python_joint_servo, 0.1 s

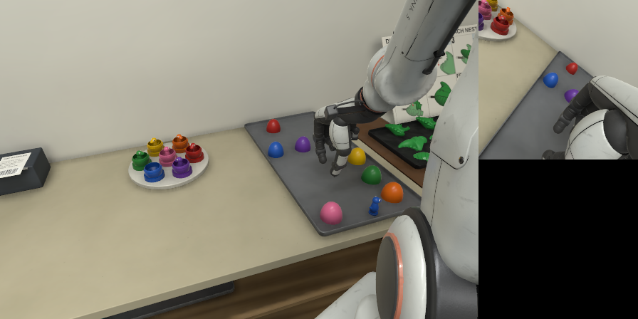R joints 50 8 133 71 22 -107, 438 -310 90, 1 0 -100, 95 -32 1, 17, tips 21 39 177, 21 93 178, 9 62 105, -14 57 94, -30 55 85. Torso joints 494. Base. Camera 42 215 521, 70 -47 -55, -59 -81 -6
arm.servo_j([0.871, 0.147, 2.330, 1.240, 0.384, -1.868])
arm.gripper.move(0.017)
arm.move_thumb(0.021, 0.039, 0.177)
arm.move_index(0.021, 0.093, 0.178)
arm.move_middle(0.009, 0.062, 0.105)
arm.move_ring(-0.014, 0.057, 0.094)
arm.move_little(-0.030, 0.055, 0.085)
torso.move(0.494)
base.move(0.000, 0.000, 0.000)

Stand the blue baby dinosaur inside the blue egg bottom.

arm.servo_j([1.002, 0.106, 2.381, 1.134, 0.486, -1.948])
arm.move_thumb(0.021, 0.040, 0.177)
arm.move_ring(-0.014, 0.057, 0.093)
